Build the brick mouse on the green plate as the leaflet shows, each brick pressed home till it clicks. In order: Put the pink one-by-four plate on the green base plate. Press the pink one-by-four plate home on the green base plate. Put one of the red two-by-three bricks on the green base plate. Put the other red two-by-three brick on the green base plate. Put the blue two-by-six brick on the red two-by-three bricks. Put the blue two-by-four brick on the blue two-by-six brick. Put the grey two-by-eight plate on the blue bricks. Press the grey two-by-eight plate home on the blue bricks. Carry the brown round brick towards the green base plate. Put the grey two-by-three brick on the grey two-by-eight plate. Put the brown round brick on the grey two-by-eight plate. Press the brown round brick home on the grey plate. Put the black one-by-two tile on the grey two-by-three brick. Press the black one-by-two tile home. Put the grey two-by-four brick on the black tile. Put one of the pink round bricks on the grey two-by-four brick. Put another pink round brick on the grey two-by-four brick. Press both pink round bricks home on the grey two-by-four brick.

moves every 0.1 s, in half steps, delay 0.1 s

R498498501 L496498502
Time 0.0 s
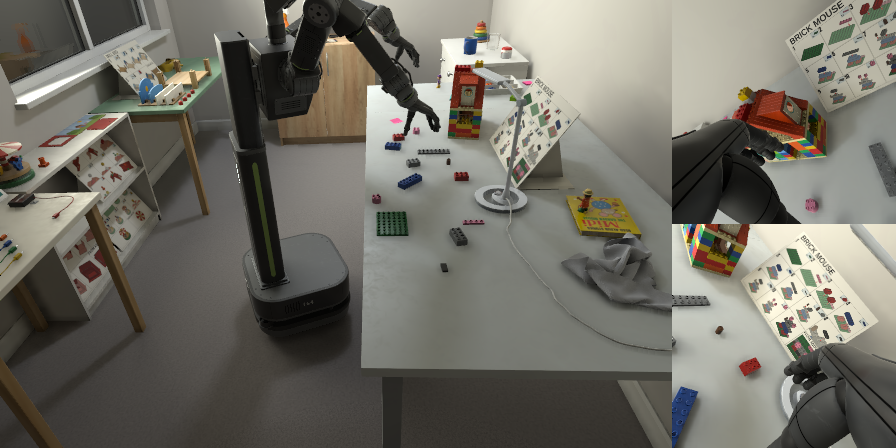C533 R557637593500600500594500534081t513490603i518589604m503589605r489590602l476588586e488538571 L556612687500600500406500466081t513510603i518411604m503410605r489410602l476412586e491564743

R499500503
R507504508499498498500
R523510517499494494500
R540516528496490488500
R556522536496490484500e537574439
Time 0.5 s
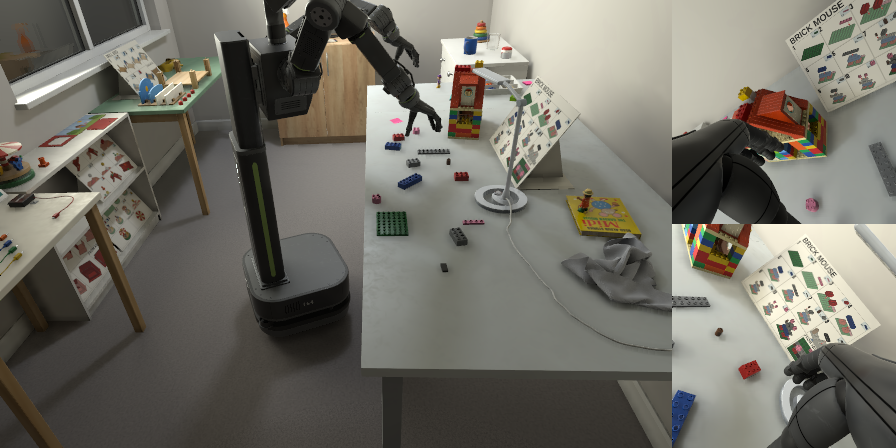C533 R559639595502600500593499536081t513490603i518589604m503589605r489590602l476588586e489539569 L556611688500600500406500466081t513510603i518411604m503410605r489410602l476412586e491564743

R566524542497492481500e541600425
R572520541497496481500e539626417
R572516532498502483500e536646419
R565514515499510489500e525662425
R555514493502516495500e512670434
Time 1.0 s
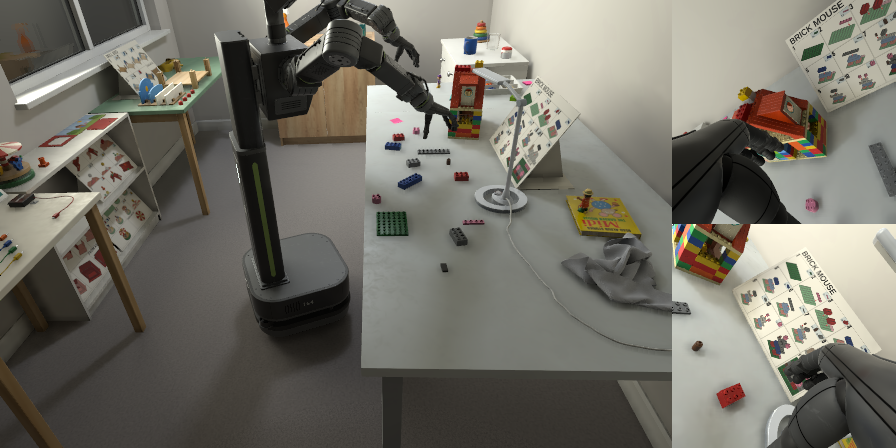C533 R575644603513599497591489540081t513490603i518589604m503590605r489590602l476588586e498560555 L556611687500600500406500466081t513510603i518411604m503410605r489410602l476412586e491564743

R539518472504520503500e497672447
R523524454503520510500e486664462
R505530443504520516500e478648476
R491530441505518518500e472622486
R484528449506514515500
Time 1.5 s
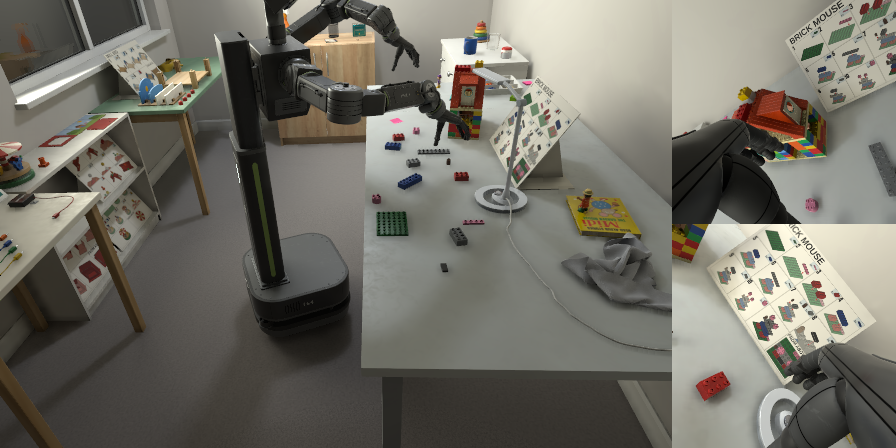C533 R582649594506600498597495525081t513490603i518589604m503590605r489590602l476588586e496601544 L556611687500600500406500466081t513510603i518411604m503410605r489410602l476412586e491564743

R482522462504510512500
R486512478
hold
hold
R498498501
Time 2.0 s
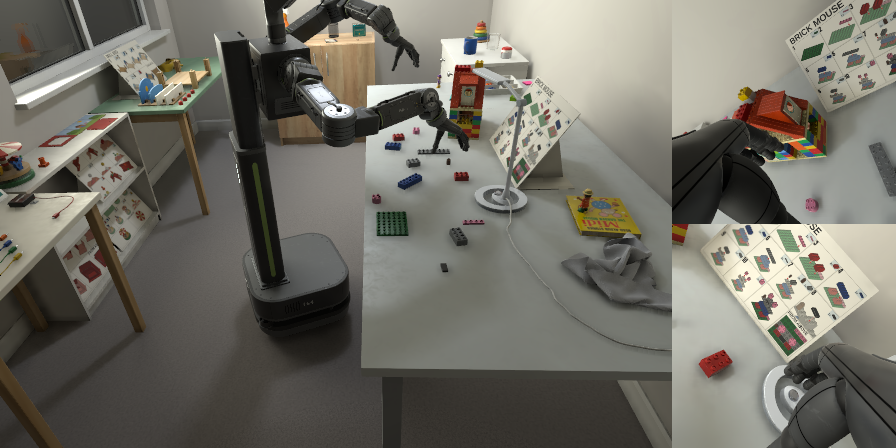C533 R580653589501600500598499520081t513490603i518589604m503590605r489590602l476588586e493610543 L556612687500600500406500466081t513510603i518411604m503410605r489410602l476412586e491564743

hold
hold
B499496498
B496486491
R496500497501500502500 B492472482
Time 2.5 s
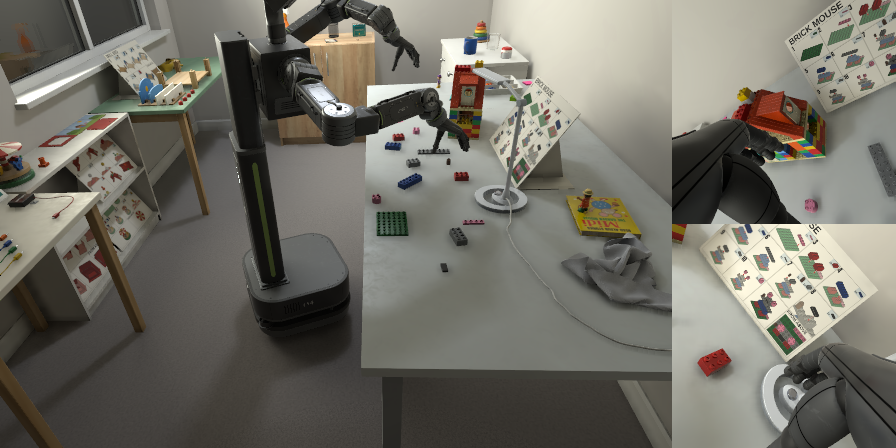C533 R580652587501600500598500520081t513490603i518589604m503590605r489590602l476588586e493610543 L556612686500600500406500466081t513510603i518411604m503410605r489410602l476412586e491564742

B488462476
L499498485 B486458473
B488460475
B491469481
B495484490
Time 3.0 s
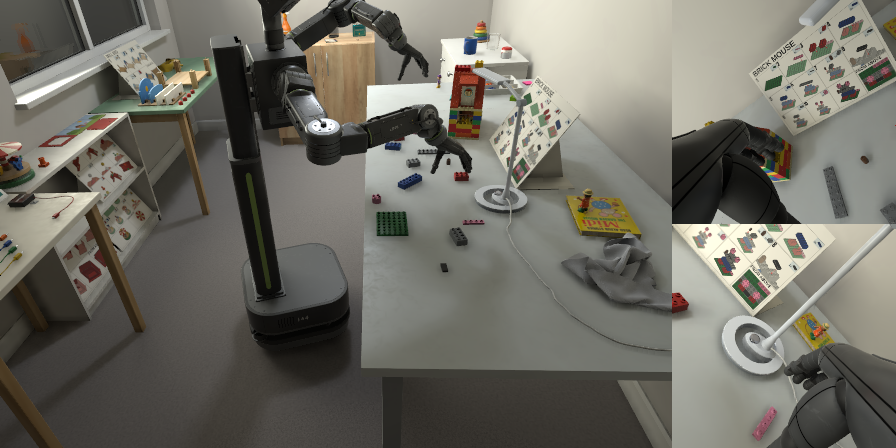C533 R573653549500600501599500510081t513490603i518589604m503590605r489590602l476588586e482609514 L559611649500600501403500475081t513510603i518411604m503410605r489410602l476412586e500564713

hold
hold
hold
hold
hold
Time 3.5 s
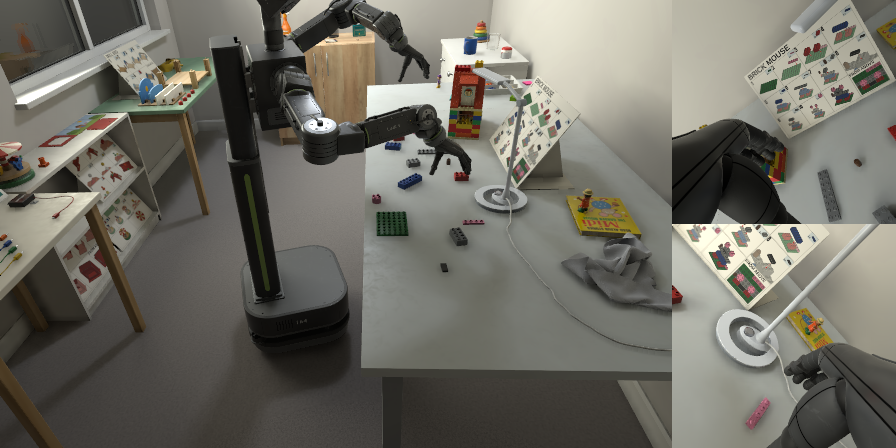C533 R572653549500600500599500510081t513490603i518589604m503590605r489590602l476588586e482609512 L559612650500600500403500476081t513510603i518411604m503410605r489410602l476412586e500564711

hold
hold
hold
Rm500499500
Ri498500500m500484499r500491501l500498501
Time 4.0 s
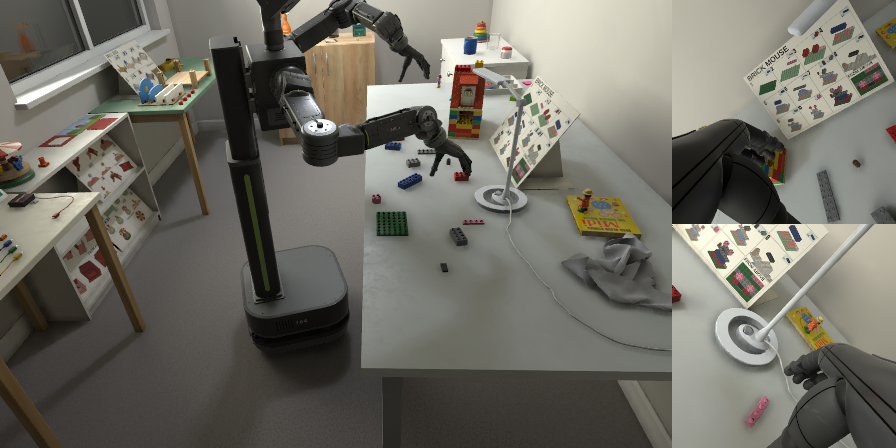C533 R572653549500600500599500510081t513490603i518589604m503590605r489590602l476588586e482609512 L559612649500600500403500476081t513510603i518411604m503410605r489410602l476412586e500564711

Ri497500500m500463488r500464495l502480506
Ri496500500m501454468r502447473l505455497
Ri497500500m502466464r502458456l506449473
Rm501485474l503469461
Rl501491472
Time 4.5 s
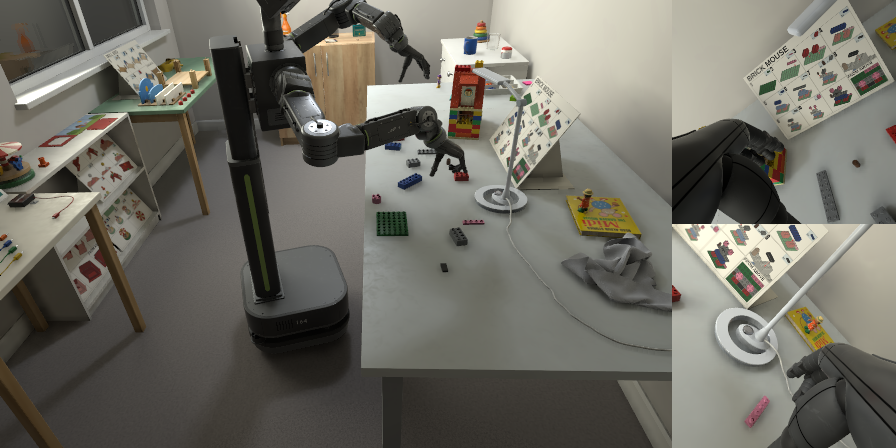C533 R572653548500600500599500510062t513490603i513589604m505538572r491534568l482534572e482609512 L559612649500600500403500476081t513510603i518411604m503410605r489410602l476412586e500564711

Rm500499494l500500487
Rr500500496l501500495
Rr500501496e501506502
Rr500500498e500522504
Rr500500499e499536507
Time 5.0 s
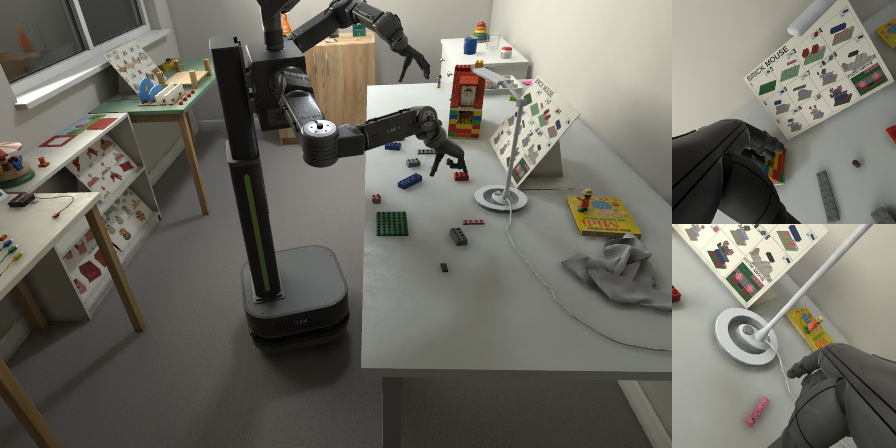C533 R572653548500600500599500510061t513489603i513589604m505536563r491534556l482532550e482609512 L559612649500600500403500476081t513510603i518411604m503410605r489410602l476412586e500564711

R499502498500508500500t500506501i500495501
R504510498501520502500t500509500i500489498e510512506
R509518495499536503500t500511495i500487493e520504507
R512526493500550504500t500513488i500487486
R516530491500558504500t500511487i500490489e534530520
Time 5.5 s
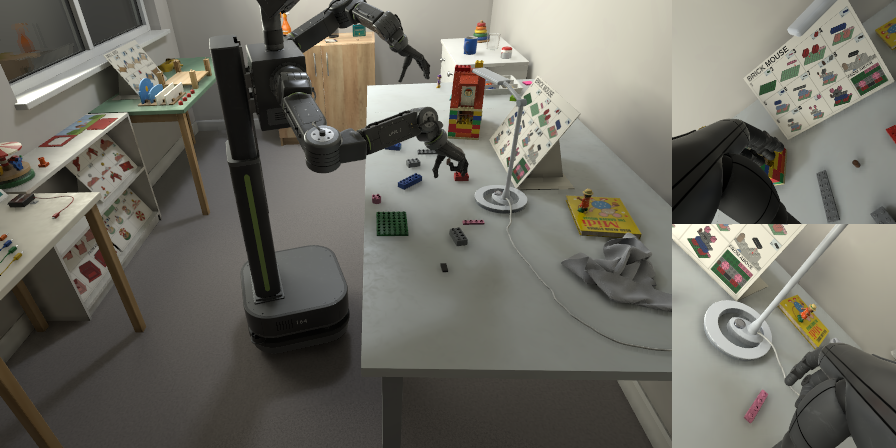C533 R574655548498600501600502496042t513501601i513574600m505536563r491533556l482532550e483614514 L559612649500600500403500476081t513510603i518411604m503410605r489410602l476412586e500564711

R518530490500562504500t500511491i500490494e538536525
R518532490500562504500t501511496i501490499e542534527
R519532492500564504500t501508499i501495500e545524528
R518530495501562502500t500504500i500496500e551494523
R519530497501562502500t500501500e558460519
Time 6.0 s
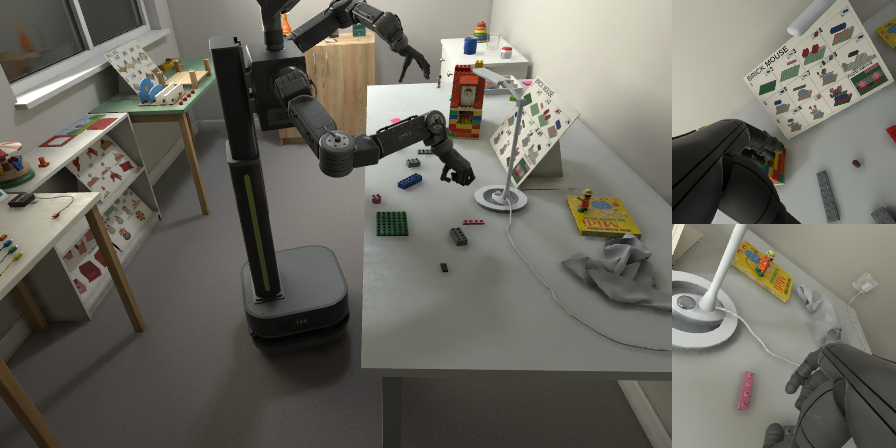C533 R578664545495600504584507446018t514518590i514560591m505536563r491533556l482532550e494620520 L559612649500600500403500476081t513510603i518411604m503410605r489410602l476412586e500564711

R517530493502562504500i500499500e561440517
R516532487502562504500t500502500e565436524
R517532484504564503500t500502499i500497499m500500499e565442531
R517530484503564501500t500501500i500500501e564452538
R517530486503564501500i500501500e563462545
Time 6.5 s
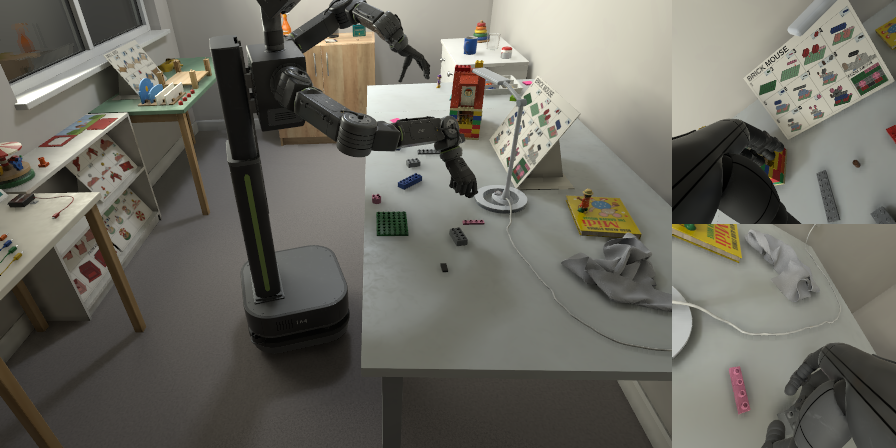C533 R583672543495599509549511413015t514520590i514558591m505536562r491533556l482532550e507607525 L559612649500600500403500476081t513510603i518411604m503410605r489410602l476412586e500564711

R517530486501564502500i500501500e563474553
R517528486503562501500e555484552
R515526490503558501500e551494552
R512522493503548501500e541498546
R509516495503538501500e536498542
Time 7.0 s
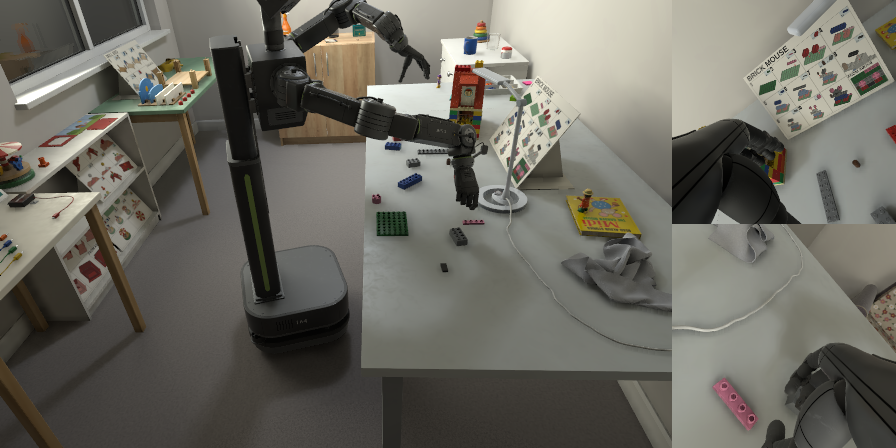C533 R587678541499599513509513401016t514519590i514559591m505536562r491533556l482532550e517604534 L559612649500600500403500476081t513510603i518411604m503410605r489410602l476412586e500564711

R505510497500526500500e527498533
R502504499500514500500
hold
hold
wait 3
R496496502
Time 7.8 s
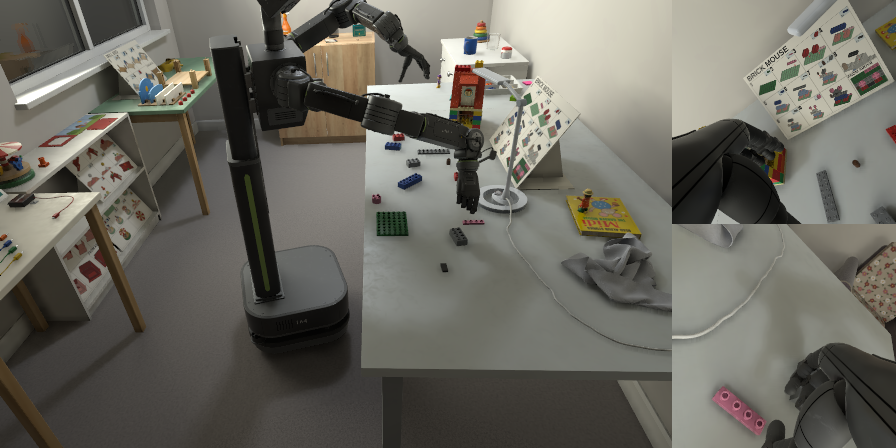C533 R588680540501599514494514401016t514519590i514559591m505536562r491533556l482532550e521603539 L559612649500600500403500476081t513510603i518411604m503410605r489410602l476412586e500564711

hold
hold
R496496502
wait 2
R504516503
R509534504e522512532
R514546504499500498500
R514546504
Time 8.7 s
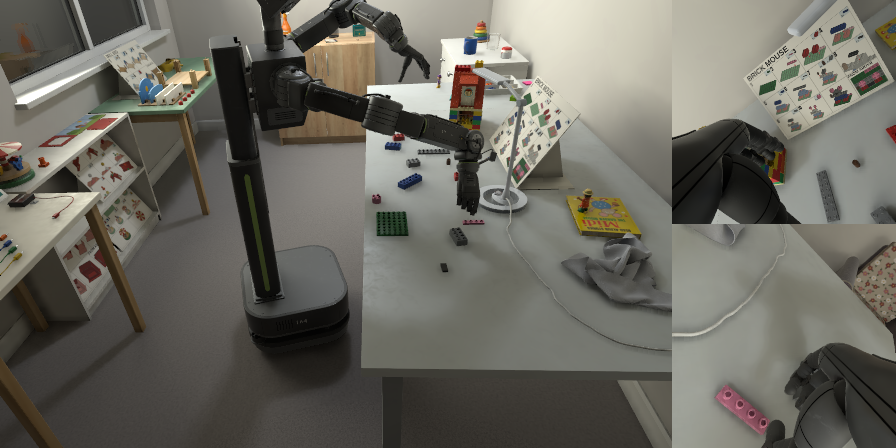C533 R589683541500599514494514401016t514519590i514559591m505536562r491533556l482532550e522604541 L559612649500600500403500476081t513510603i518411604m503410605r489410602l476412586e500564711

R511542503
R507538501
R503532501
R499526503
R498516501
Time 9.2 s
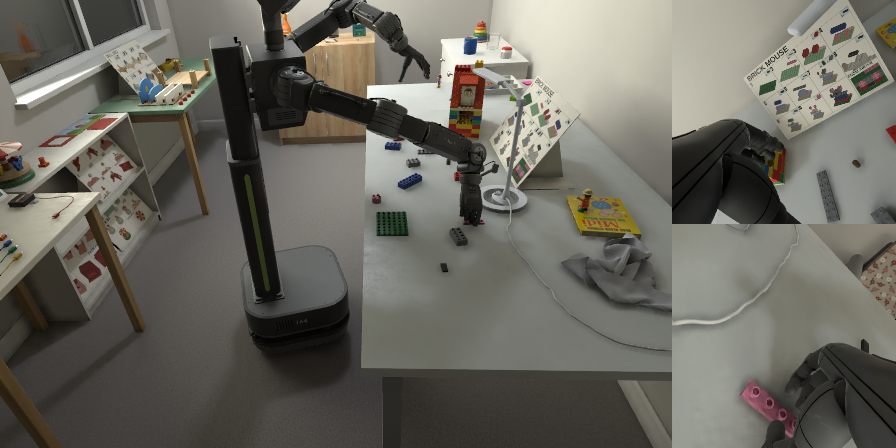C533 R592692541501599514494514401016t514519590i514559591m505536562r491533556l482532550e526610548 L559612649500600500403500476081t513510603i518411604m503410605r489410602l476412586e500564711

R496510502
hold
hold
Ri499501502
hold
hold
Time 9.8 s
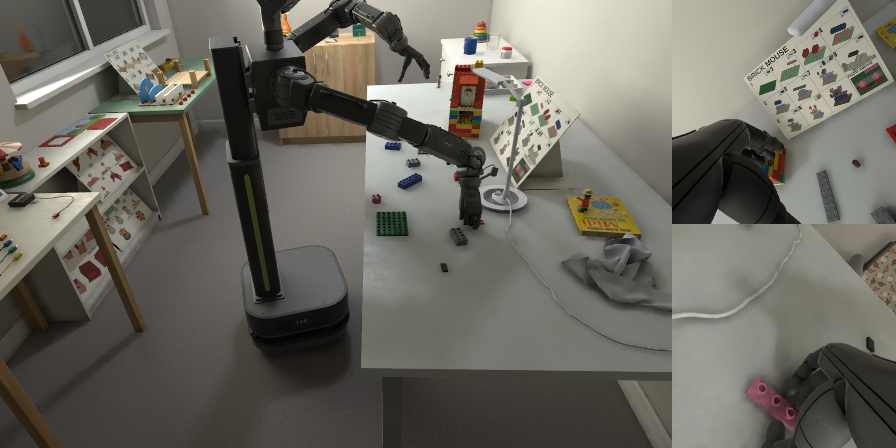C533 R592694541501599513494513401015t514519590i514558591m505536562r491533556l482532550e526611549 L559612649500600500403500476081t513510603i518411604m503410605r489410602l476412586e500564711

Rt501505500i500497501
Ri500496501
hold
Rt500502500i500496501
Rt500502500i500496501
Rt500502500
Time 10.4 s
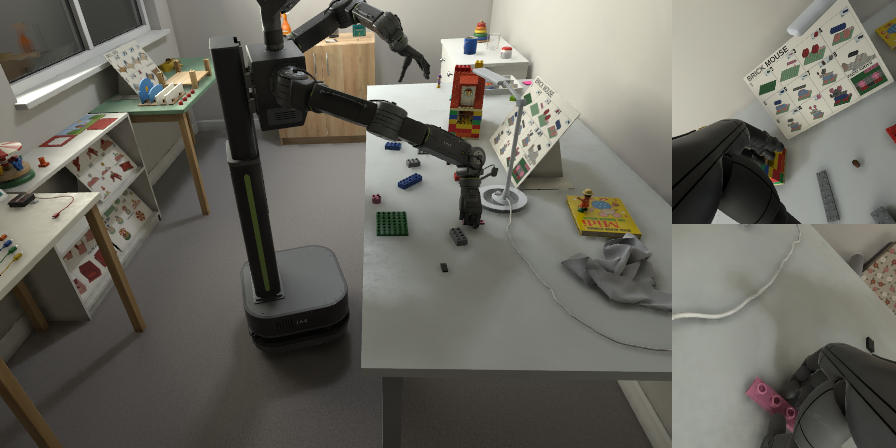C533 R592695541501599513494513401008t514525591i515554590m505536562r491533556l482532550e526611549 L559612649500600500403500476081t513510603i518411604m503410605r489410602l476412586e500564711

Rt500502500i500496501
Rt500503500
Rt500499500i500501501
Rt500501499i500499500m500501499r500501498l500501499
Rm500500498r500500497l500500498
Rt500502499i500498500m500500497
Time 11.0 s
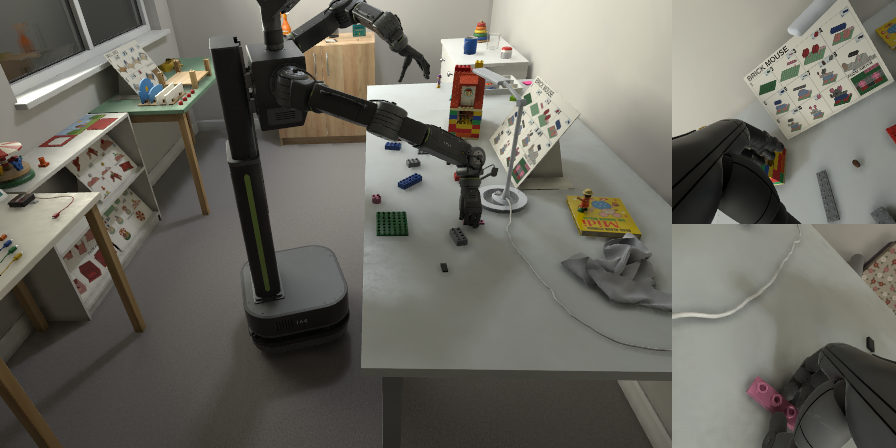C533 R592695541501599513494513401006t514526590i515551591m505537561r491534555l482533550e526611549 L559612649500600500403500476081t513510603i518411604m503410605r489410602l476412586e500564711

Rr500500498l500500498
Rm500500498r500501498
hold
Rl500501499
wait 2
R497500504
R497496504
R496488502
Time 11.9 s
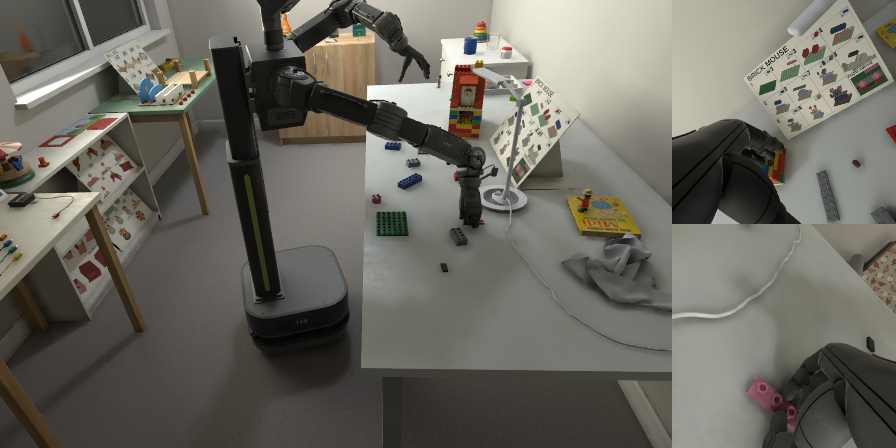C533 R592695541501599513494514401005t514526590i515551591m505536558r492534551l482534547e526611549 L559612649500600500403500476081t513510603i518411604m503410605r489410602l476412586e500564711

R496482502
R496474502i500498499
R496468502
R496462500
R498456501
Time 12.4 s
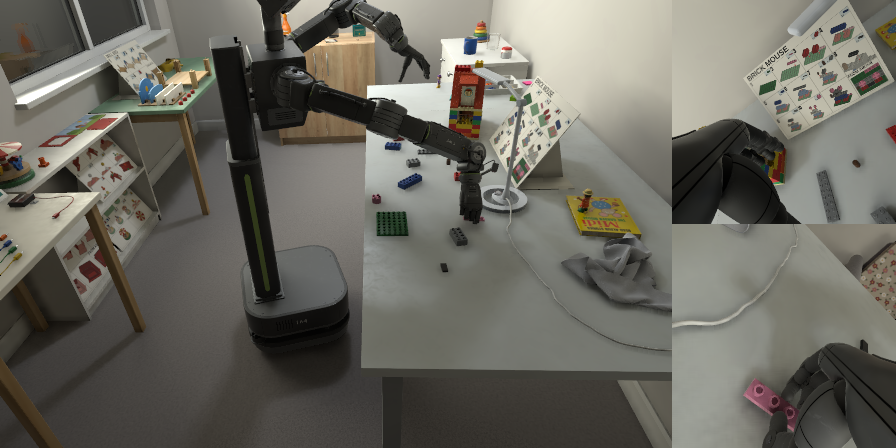C533 R592690541501599514494514401005t514526590i515551591m505536558r492534551l482534546e525609547 L559612649500600500403500476081t513510603i518411604m503410605r489410602l476412586e500564711

R498462501
hold
R496490502
hold
hold
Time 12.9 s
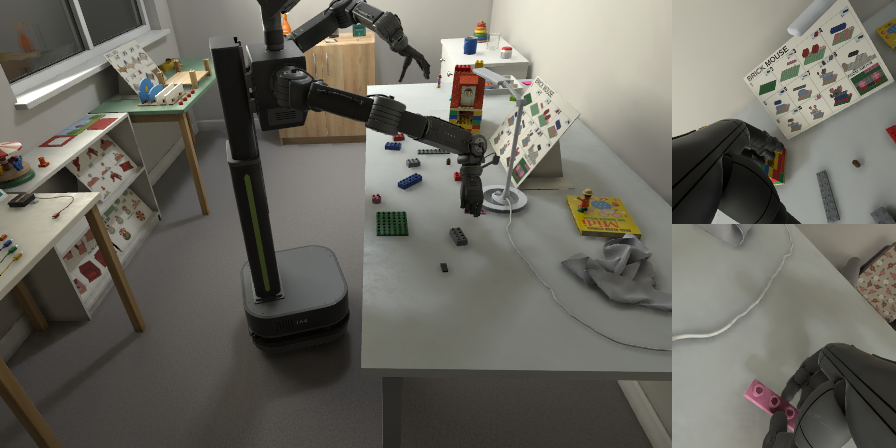C533 R592685541501599514494514401005t514526590i515551591m505536558r492534551l482534546e524606544 L559612649500600500403500476081t513510603i518411604m503410605r489410602l476412586e500564711

R489484501500494500500e495484491
R479472500502486499500
R466474496501474497500
R456484494501466497500
R450494495502460499500
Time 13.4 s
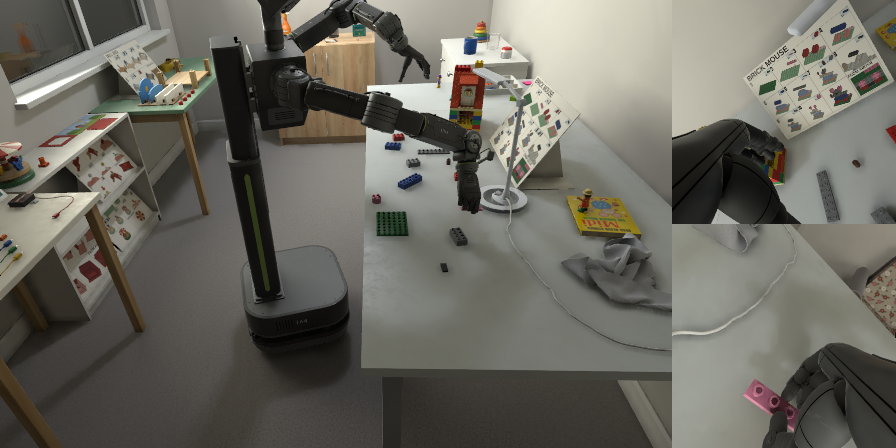C533 R588681540501599514504514401005t514526590i515551591m505536558r492534551l482534546e521602539 L559612649500600500403500476081t513510603i518411604m503410605r489410602l476412586e500564711

R448498496504456498500
R449498498504456498500
R446498497504456498500
R446498497504456498500
R445498495504456498500t501502500i500498499
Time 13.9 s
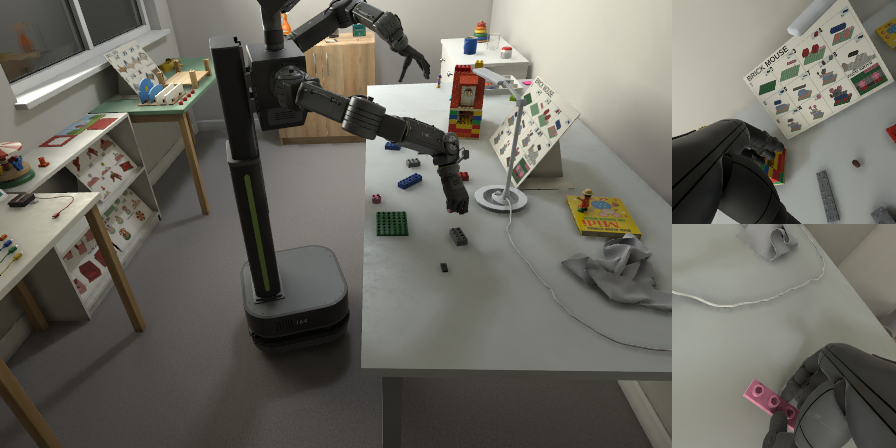C533 R576681539497599515540515410005t514526590i515551591m505536558r492534551l482534546e506599524 L559612649500600500403500476081t513510603i518411604m503410605r489410602l476412586e500564711

R445498495504456498500
R446498497504456500500
R448498496504456500500
R448498496504458500500i500498499
R447496495504458498500
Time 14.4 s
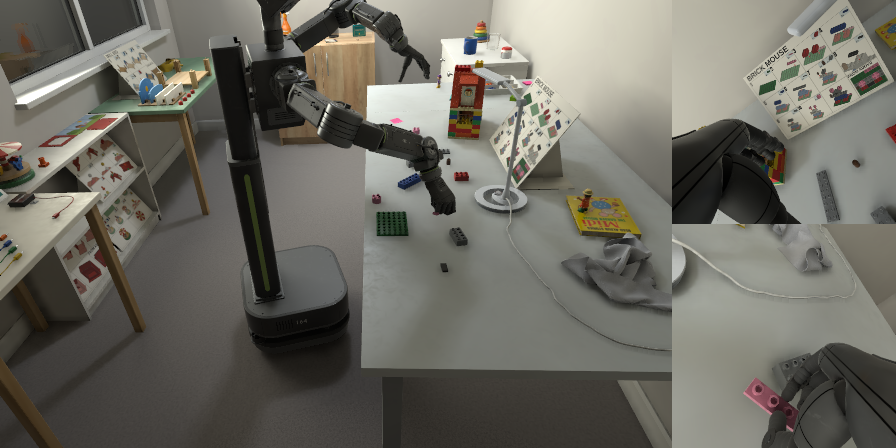C533 R565681538493598516566517426004t515526591i515550591m505536558r492534551l482534546e494600516 L559612649500600500403500476081t513510603i518411604m503410605r489410602l476412586e500564711

R445496495504456500500
R445496495504456500500
R447498495504456500500e429510482
R447500495504456500500
R448500496504456500500
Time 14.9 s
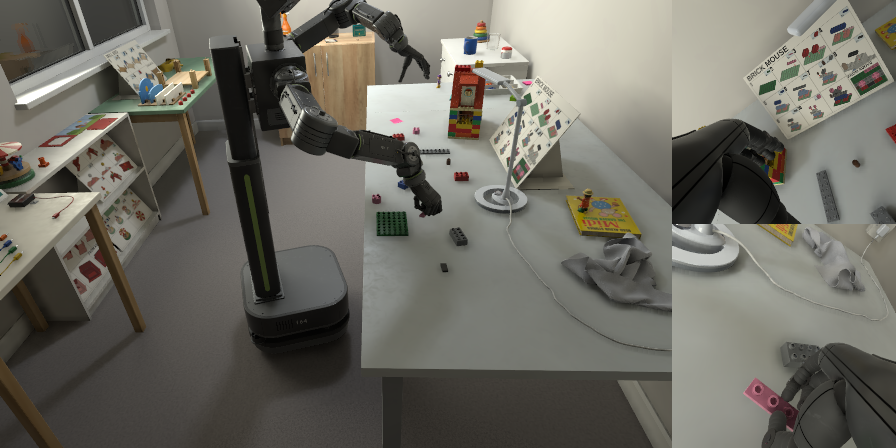C533 R554681537488598516586518453004t515526591i515550590m505536558r492534551l482534546e479601511 L559612649500600500403500476081t513510603i518411604m503410605r489410602l476412586e500564711

R448500496505456502500
R448500496505458502500
R450504495505458502500
R452512496503460501500
R464530497503472501500e487502500
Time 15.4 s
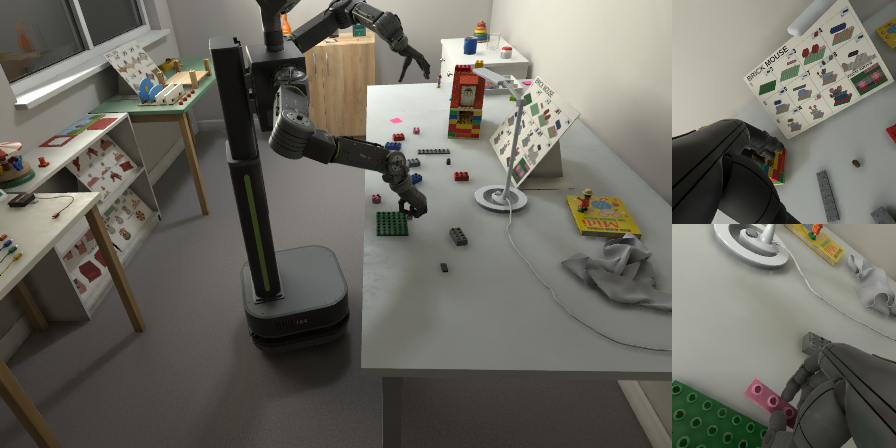C533 R542682536482597514597520484004t515526591i515550590m505536558r492534551l482534546e465601508 L559612649500600500403500476081t513510603i518411604m503410605r489410602l476412586e500564711

R478546498501484502500t500502499i500498500e507506501
R491540500
R496524502
R498508501t500503499
R496502502
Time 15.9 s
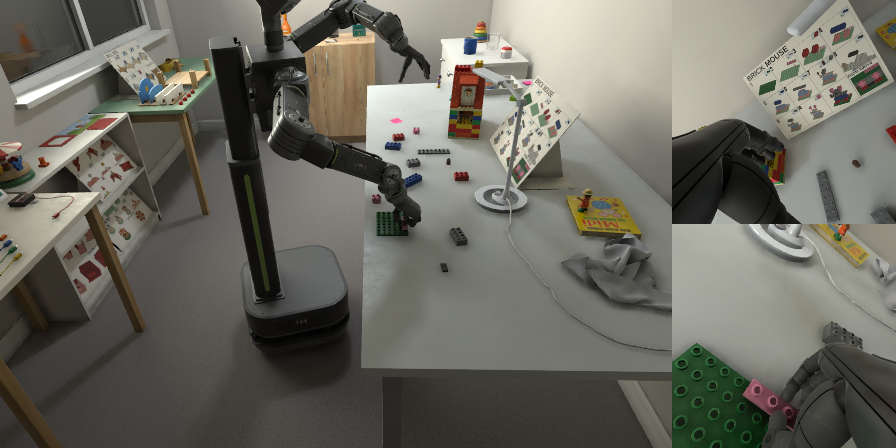C533 R539689535480597513598521494004t515526591i515550591m505536558r492534551l482534546e465602509 L559612649500600500403500476081t513510603i518411604m503410605r489410602l476412586e500564711

hold
hold
hold
R501500502500502504500
R503502501499504510500
R503506501499504510500
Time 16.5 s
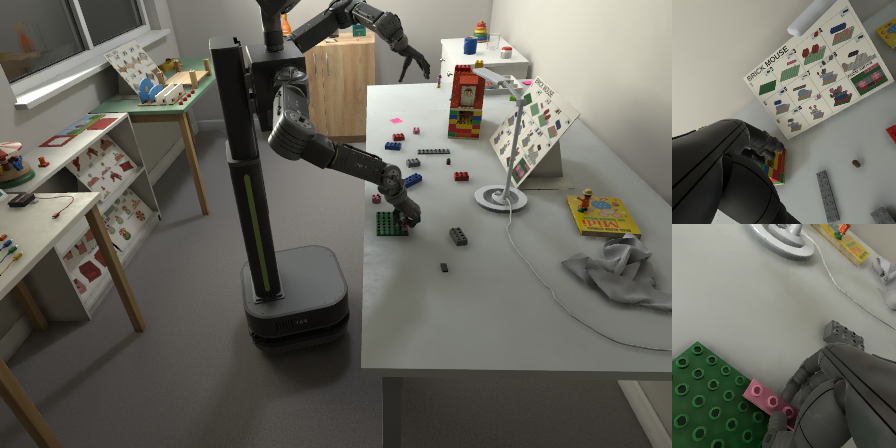C533 R539689535479597513597522494004t515527591i515550591m505536558r492534551l482534546e466602509 L559612649500600500403500476081t513510603i518411604m503410605r489410602l476412586e500564711

R503506501
R501506502
R498506501e517492502
hold
R498502501500500500500
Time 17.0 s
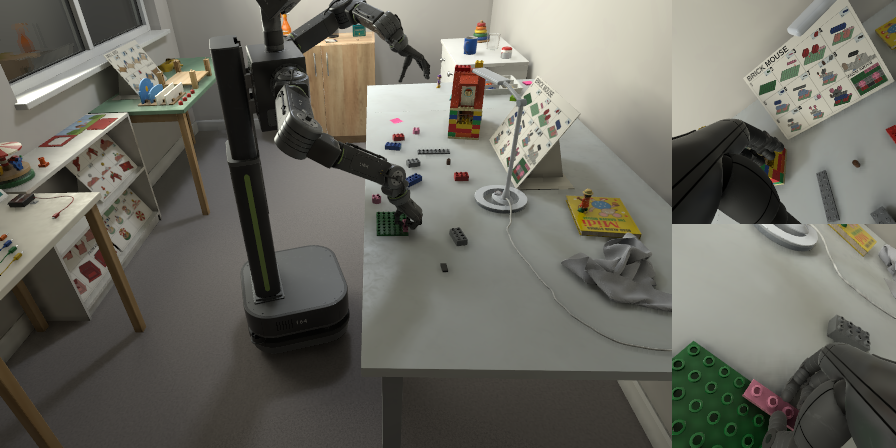C533 R540691535475596513596526492004t515527591i515550591m505536558r492534551l482534546e470601509 L559611649500600500403500476081t513510603i518411604m503410605r489410602l476412586e500564711

hold
hold
hold
R498498501497500504500
R499498503496498505500
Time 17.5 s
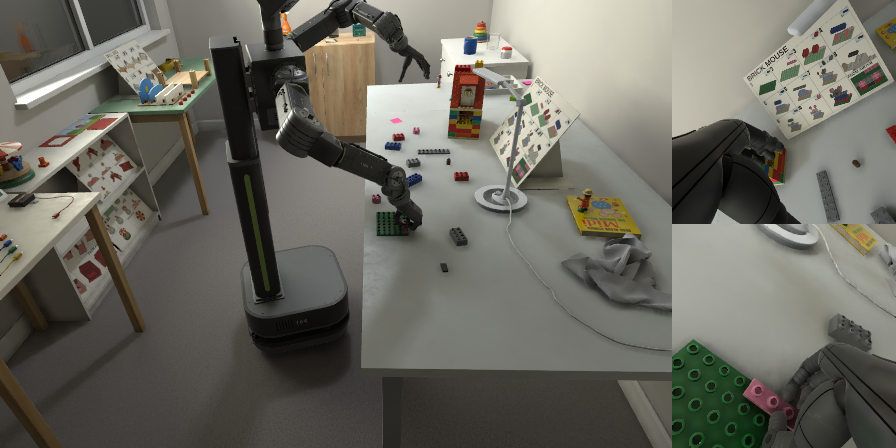C533 R540692535475596513596526492004t515527591i515550591m505536558r492534551l482534546e470600509 L559612649500600500403500476081t513510603i518411604m503410605r489410602l476412586e500564711

R498500501
R496500502
R496500502
R499500503
hold
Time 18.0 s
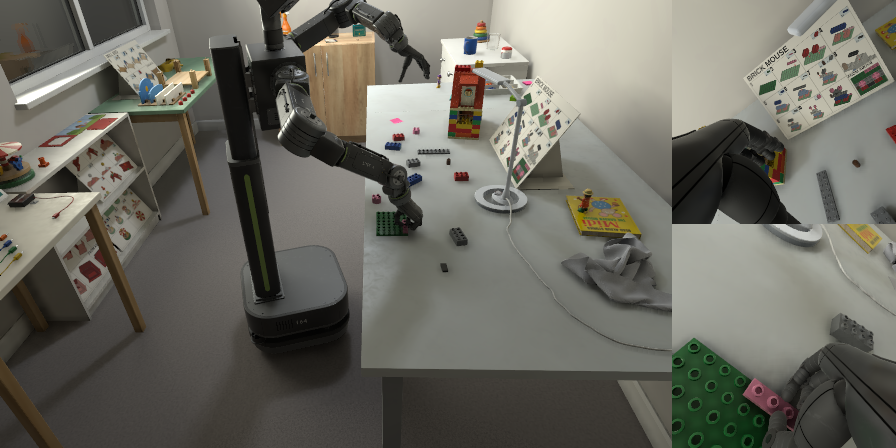C533 R540692535473596511596528492004t515527591i515550591m505536558r492534551l482534546e471600509 L559612649500600500403500476081t513510603i518411604m503410605r489410602l476412586e500564711

R500500500
hold
R499500498
R496500500
hold
R496500502
R499500503
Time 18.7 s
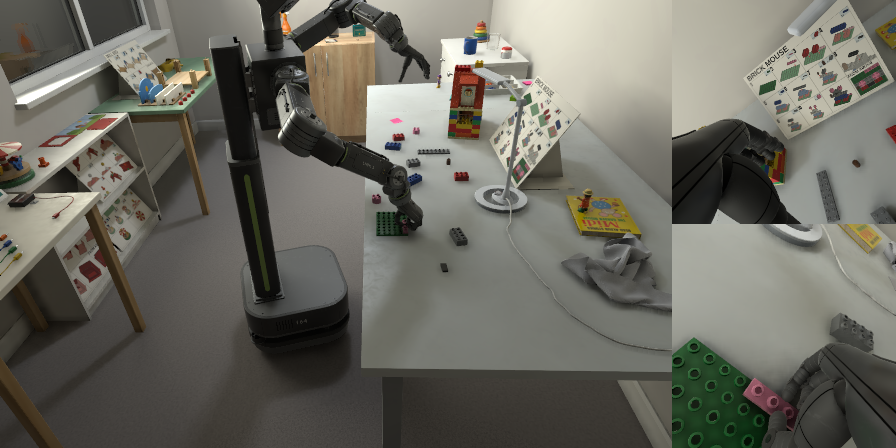C533 R540692535473596511596528492004t515526591i515550591m505536558r492534551l482534546e471600509 L559612649500600500403500476081t513510603i518411604m503410605r489410602l476412586e500564711

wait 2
Rt500502499
R498498501t500501500i500499500
Rt500499500i500501500
Ri500502500
Rt500498500i500503500
Rt500496500i499504500m500500501r500500501l500500501
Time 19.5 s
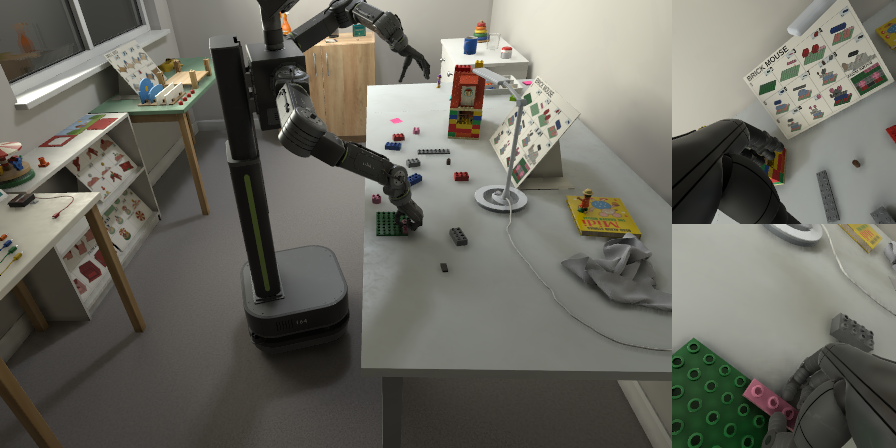C533 R540692535473596511596528492006t515525591i515551591m505536558r492534551l482534546e472600509 L559612649500600500403500476081t513510603i518411604m503410605r489410602l476412586e500564711

Rt499492500i498509500m500500503r500500502
Rm500500503r500499502l501499502
Rm500500503r500499502l501499502
Rr500500502
Rl500500501
Rr500500501l500500501
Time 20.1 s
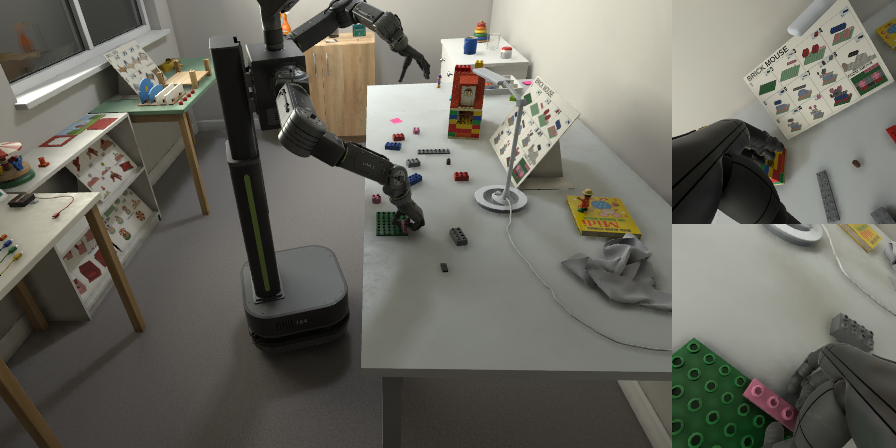C533 R540692535473596511596528492018t514517591i514561591m505536562r492534555l482533549e472600509 L559612649500600500403500476081t513510603i518411604m503410605r489410602l476412586e500564711

R499496503
R499494503
R498492501
R496486502498500496500
R496480502495500491500
R494474501490500478500
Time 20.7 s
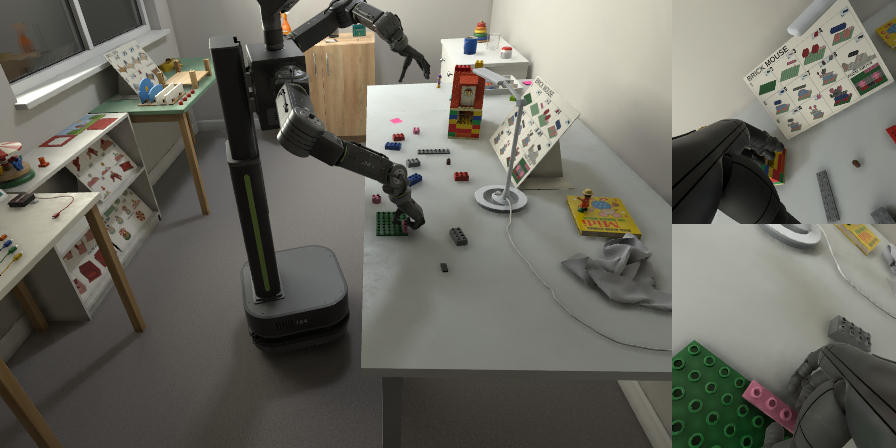C533 R540690535475596510596526492019t514517591i514561591m505536562r492534555l482533550e470600509 L559612649500600500403500476081t513510603i518411604m503410605r489410602l476412586e500564711

R492472502485498463500
R490476503485498460500
R494482506488498465500
R496492505493498479500
hold
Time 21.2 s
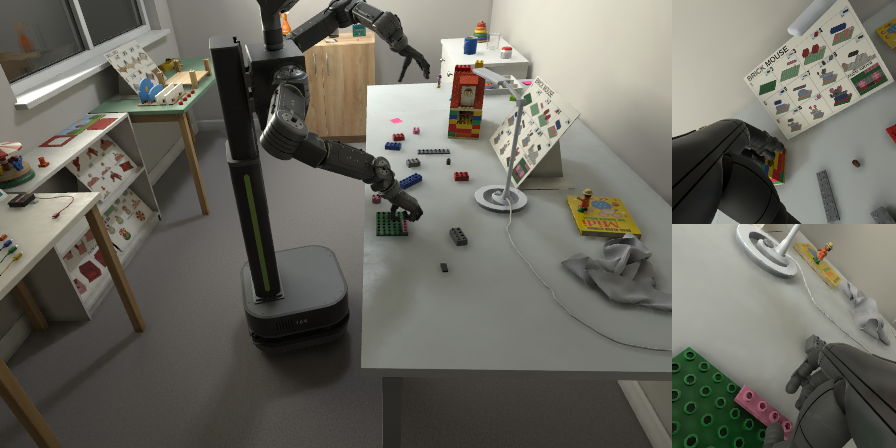C533 R539686535497600501600503492019t514517591i514561591m505536562r492534555l482533550e460601508 L559611649500600500403500476081t513510603i518411604m503410605r489410602l476412586e500564711

hold
R498498501
hold
Ri500500501
Rt500498503i500503505m500500504
Rt501491510i501512512m499504519
Rt502481512i503521512m499523536
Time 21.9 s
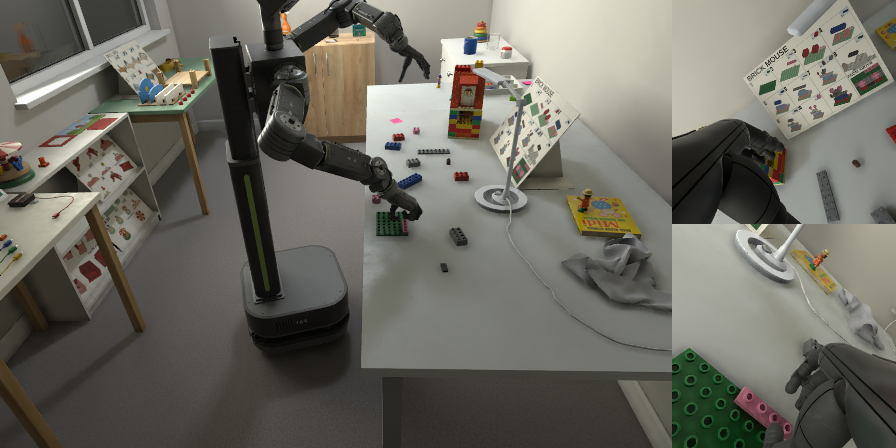C533 R540686535500600500600500492020t514517592i514562593m505536563r492534555l482533550e459602508 L559612649500600500403500476081t513510603i518411604m503410605r489410602l476412586e500564711

Rt501477509i503520507m500544537
Rt499483503i504514501m501544522
Rt498491500i504506500m501532506
Rt498496499i503503500m501515500
hold
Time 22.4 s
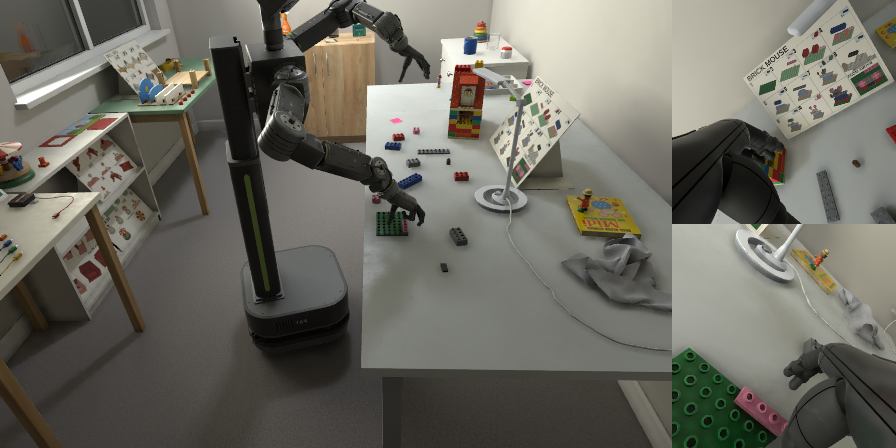C533 R540686535500600500600500492081t514491604i519589604m505583606r492534555l482533550e459602508 L559612649500600500403500476081t513510603i518411604m503410605r489410602l476412586e500564711

Rt499503501i500498501m500497500
R503496501t500509501i500492501m500490500
R507496501t500512501i500487501m500489500
R516496500t500512500i500488500m500489500
R523496501t500510500i500490500m500488500
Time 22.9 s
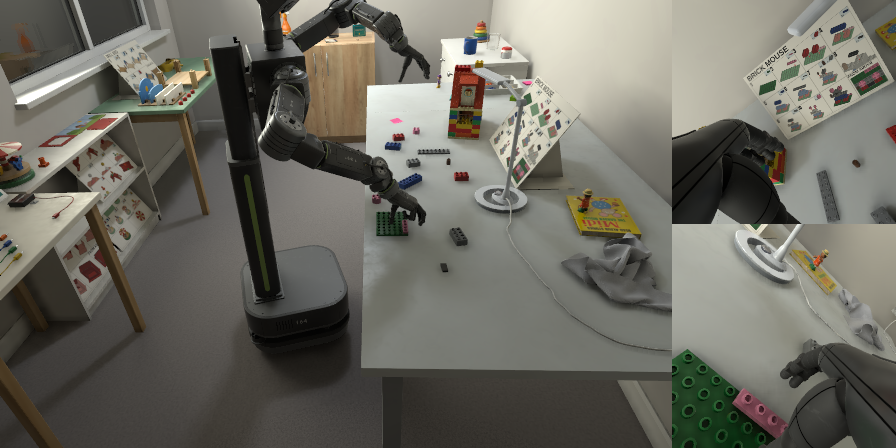C533 R540686535500600500600500492069t513498605i520580606m505580605r492534555l482533550e460602508 L559612649500600500403500476081t513510603i518411604m503410605r489410602l476412586e500564711

R528496501t500501500i501500500m500499500
R526498502t500512500i500494500m500494499r500500499l500500499
R520502503t500503500i500498500m500497500r500500501l501500500
R512508501t500503500i500496500m500496500l500500501
R504510500t500507499i500496500m500496500r500501500l500500501
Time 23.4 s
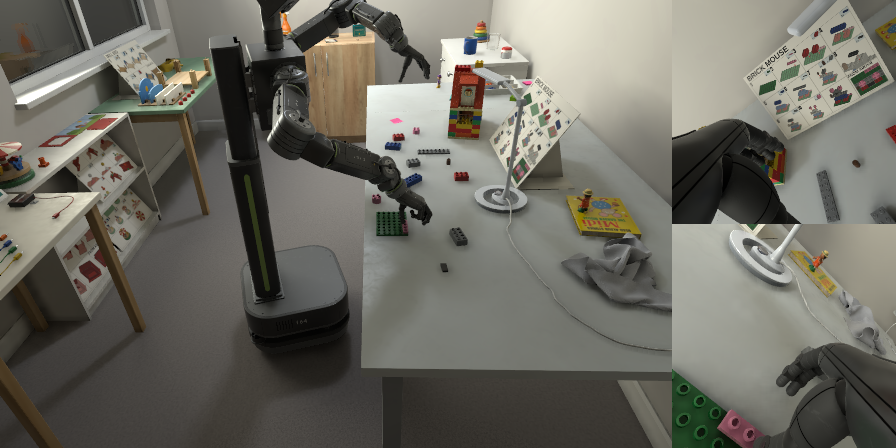C533 R546686535500600500600500492046t513511605i520570606m505569605r492534555l482533549e465602509 L559612649500600500403500476081t513510603i518411604m503410605r489410602l476412586e500564711

R500512500t501520496i499490499m500490498r500500498l500500498e521494500
R498510501t500502500i500498500m500498500r500500499l500500499e519492501
R496512502t500492501i500502500m500503501r500500501e517494502
R498510501t499485502r500500501l500500501
R498510501t500488501m500503500
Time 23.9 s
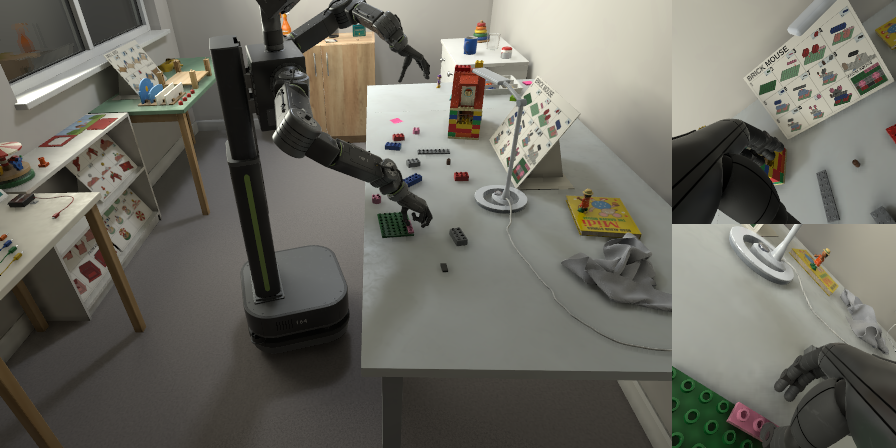C533 R547688535500600500600500492035t512518604i520566605m505565605r492534555l482533549e469600509 L559612649500600500403500476081t513510603i518411604m503410605r489410602l476412586e500564711

Rt500492500
R496504500
R496498500
R496488500t501493500
R496478502
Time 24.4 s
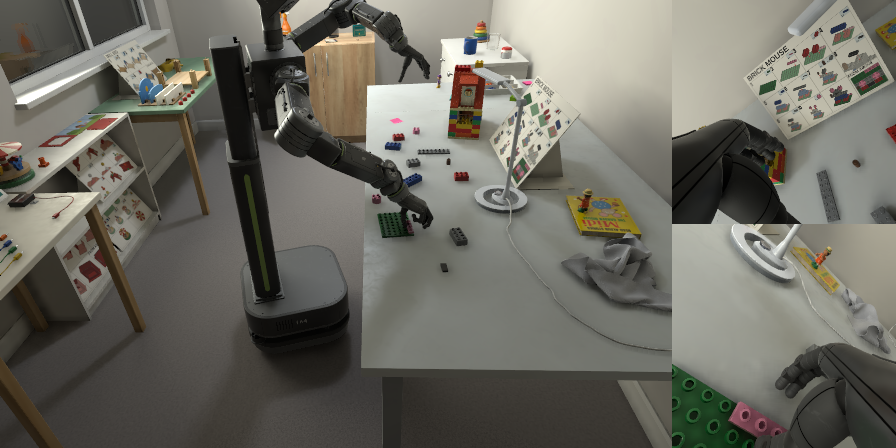C533 R547689535499600500600501492045t512510604i520567605m505568605r492534555l482533550e469600509 L559612649500600500403500476081t513510603i518411604m503410605r489410602l476412586e500564711

R498470501t500502500
Rt500505500
Rt500505500
R498496501
hold
